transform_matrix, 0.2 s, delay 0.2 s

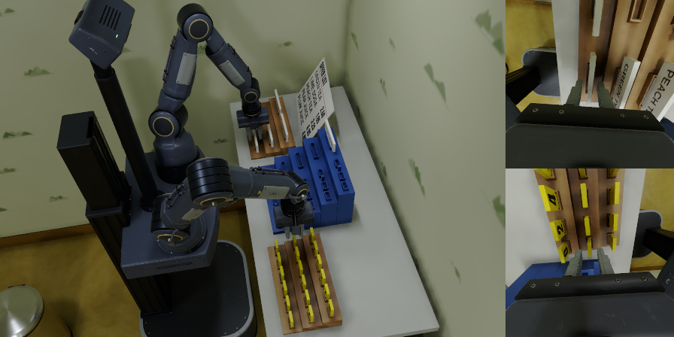R 401 -217 103, 0 0 -100, -100 0 0, 29. L 344 264 52, 0 0 -100, 100 0 0, 28. Base. Camera 267 -1039 1370, 3 66 -75, 99 -13 -8
right matrix: -0.003 -1.000 0.002 0.401 -1.000 0.003 0.001 -0.217 -0.001 -0.002 -1.000 0.103; gripper: 0.029
left matrix: 0.002 1.000 -0.001 0.344 1.000 -0.002 -0.003 0.264 -0.003 -0.001 -1.000 0.052; gripper: 0.028
base: 0.000 0.000 0.000

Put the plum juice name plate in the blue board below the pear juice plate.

right matrix: -0.003 -1.000 0.002 0.401 -1.000 0.003 0.000 -0.218 0.000 -0.002 -1.000 0.103
left matrix: 0.001 1.000 0.000 0.344 1.000 -0.001 -0.003 0.264 -0.003 0.000 -1.000 0.049
base: 0.000 0.000 -0.001
